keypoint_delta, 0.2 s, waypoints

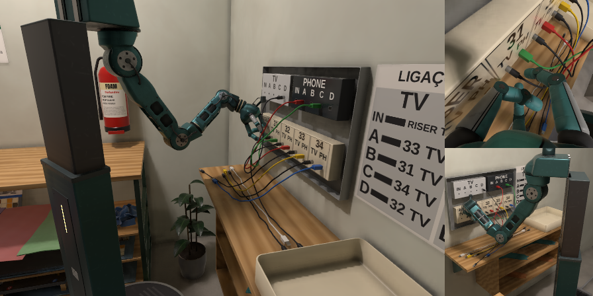R 177 275 1053, 50 68 -53, -84 26 -47, 30, tips 0 29 106, 17 10 152, -18 10 152. Base. Camera 493, 0 30 95, 100 -1 0

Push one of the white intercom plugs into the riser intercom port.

R490487496493516517501516522t500500500i500500500m500500500
